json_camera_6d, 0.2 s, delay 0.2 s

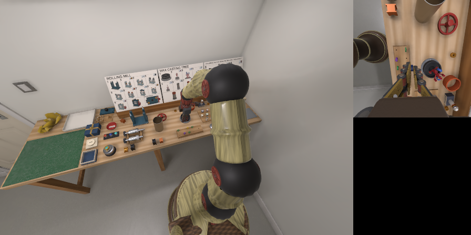R 59 15 937, -2 57 82, -28 -79 54, 6. Camera 890, 0 -62 -79
{"arm": {"position": [0.059, 0.015, 0.937], "rotation": [-0.961, 0.215, -0.174, -0.276, -0.792, 0.544], "gripper": 0.006}}

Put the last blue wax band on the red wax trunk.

{"arm": {"position": [0.089, -0.051, 0.971], "rotation": [-0.961, 0.217, -0.173, -0.275, -0.832, 0.482], "gripper": 0.000}}
